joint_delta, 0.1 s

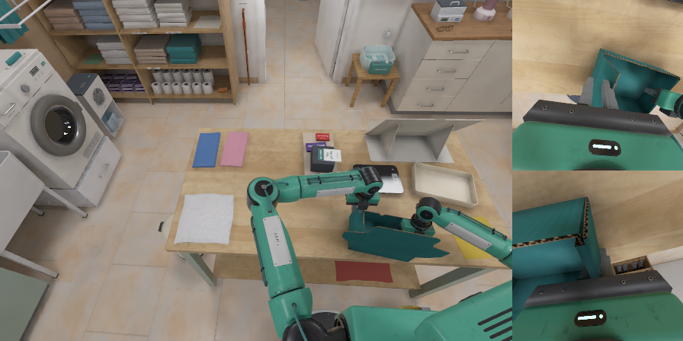R joints 53 48 -68 108 83 -99 66, 465 -231 902, -32 6 -95, -17 -99 0, 11. L joints 93 20 -96 98 94 -81 75, 551 -3 1036, -2 -7 -100, -4 -100 7, 17. Torso joints 704. Base. Camera 53 326 1988, 58 8 -81, 7 -100 -5

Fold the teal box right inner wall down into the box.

R499499499495504498498499 L501473491485491485458505 B500500500
